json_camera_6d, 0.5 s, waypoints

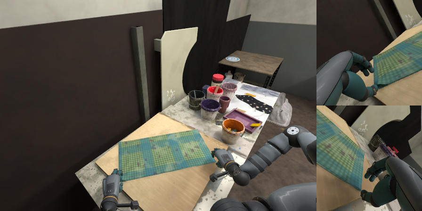R 314 295 839, 8 48 87, -17 -86 49, 27, tips 15 26 124, 23 68 125, 6 68 125, -10 40 66, -21 39 60. L -185 365 761, 3 31 95, 23 92 -31, 28, tips 15 -25 124, 24 -68 125, 6 -68 125, -10 -41 66, -22 -39 60. Camera 803, -3 -81 -58
{"right": {"position": [0.314, 0.295, 0.839], "rotation": [-0.981, 0.191, -0.011, -0.172, -0.855, 0.489], "gripper": 0.027, "thumb": [0.015, 0.026, 0.124], "index": [0.023, 0.068, 0.125], "middle": [0.006, 0.068, 0.125], "ring": [-0.010, 0.040, 0.066], "little": [-0.021, 0.039, 0.060]}, "left": {"position": [-0.185, 0.365, 0.761], "rotation": [0.973, -0.228, 0.039, 0.229, 0.922, -0.311], "gripper": 0.028, "thumb": [0.015, -0.025, 0.124], "index": [0.024, -0.068, 0.125], "middle": [0.006, -0.068, 0.125], "ring": [-0.010, -0.041, 0.066], "little": [-0.022, -0.039, 0.060]}}

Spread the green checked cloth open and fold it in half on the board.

{"right": {"position": [0.336, 0.242, 0.760], "rotation": [-0.981, 0.192, -0.008, -0.164, -0.811, 0.561], "gripper": 0.027, "thumb": [0.015, 0.026, 0.124], "index": [0.023, 0.068, 0.125], "middle": [0.006, 0.069, 0.125], "ring": [-0.010, 0.040, 0.066], "little": [-0.021, 0.039, 0.060]}, "left": {"position": [-0.197, 0.318, 0.678], "rotation": [0.974, -0.226, 0.033, 0.221, 0.896, -0.384], "gripper": 0.028, "thumb": [0.015, -0.025, 0.124], "index": [0.024, -0.068, 0.125], "middle": [0.007, -0.068, 0.125], "ring": [-0.010, -0.041, 0.066], "little": [-0.022, -0.039, 0.060]}}
